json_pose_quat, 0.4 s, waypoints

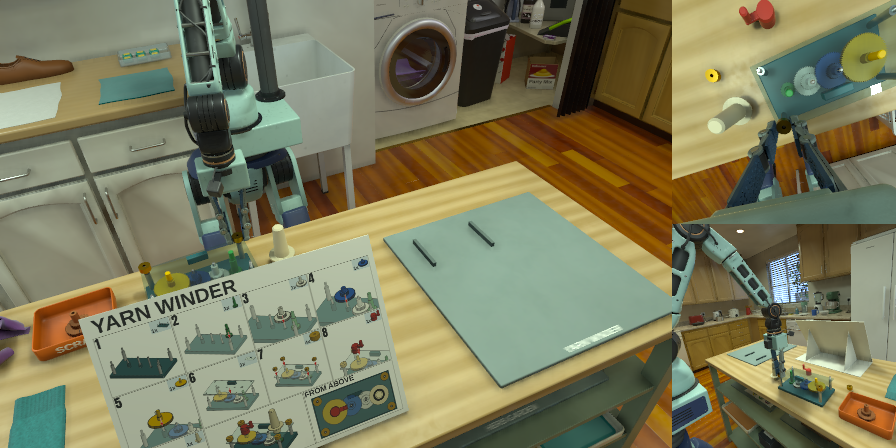R 403 -102 88, 0 0 -100, -9 -100 0, 24. Base. Camera 1270 -192 740, -74 28 -61, 39 92 -6
{"arm": {"position": [0.403, -0.102, 0.088], "rotation": [0.001, 0.999, -0.044, 0.000], "gripper": 0.024}, "base": [0.000, 0.000, 0.000]}

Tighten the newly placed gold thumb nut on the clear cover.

{"arm": {"position": [0.404, -0.102, 0.088], "rotation": [0.001, 0.881, -0.473, -0.001], "gripper": 0.014}}
